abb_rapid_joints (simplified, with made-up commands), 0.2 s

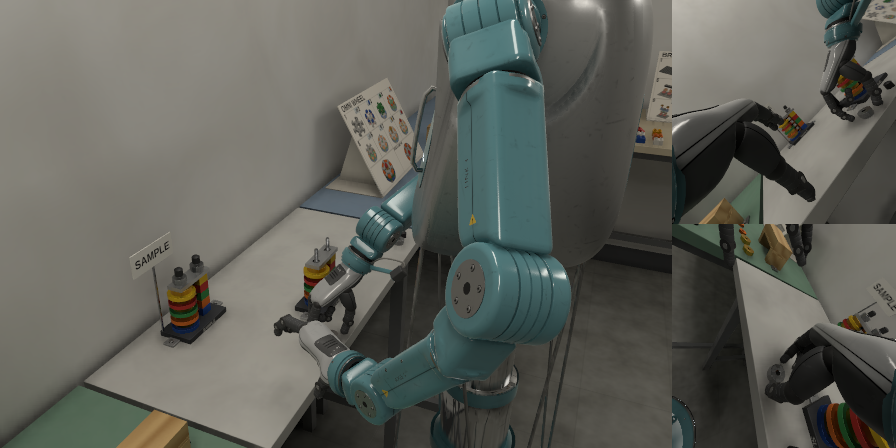R joints 13 4 -69 75 -9 -44 37, 284 81 20, 0 -1 -100, 76 64 -1, 24, tips 15 20 124, 15 74 125, 6 43 75. L joints -20 48 -40 86 35 37 -5, 274 250 82, 55 -33 -77, -66 40 -64, 96, tips 15 12 123, 21 -106 124, 4 -106 125. Torso joints 504. Base. Camera -36 970 710, 30 -85 -44, -94 -33 0
T_ROB_R: MoveAbsJ [12.9,3.9,-68.9,75.2,-9.1,-44.2,36.5], v10, fine, tool0;
T_ROB_R: g_MoveTo 24.2;
T_ROB_R: Set_thumb [15.1,19.6,124.1];
T_ROB_R: Set_index [15.3,74.5,125.1];
T_ROB_R: Set_middle [6.2,43.1,74.5];
T_ROB_L: MoveAbsJ [-20.2,47.6,-39.8,85.8,34.7,37.1,-4.9], v10, fine, tool0;
T_ROB_L: g_MoveTo 96.0;
T_ROB_L: Set_thumb [15.2,12.0,123.1];
T_ROB_L: Set_index [21.2,-105.7,124.2];
T_ROB_L: Set_middle [4.1,-106.2,125.3];
Set_torso [503.6];
Set_base [0.0,0.0,0.0];

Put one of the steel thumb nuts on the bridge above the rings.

T_ROB_R: MoveAbsJ [12.9,3.7,-68.9,74.7,-9.1,-43.9,36.6], v10, fine, tool0;
T_ROB_R: g_MoveTo 24.7;
T_ROB_R: Set_thumb [15.2,19.2,124.2];
T_ROB_R: Set_index [15.3,74.7,125.1];
T_ROB_R: Set_middle [6.1,43.9,74.3];
Set_base [-0.1,0.1,0.0];
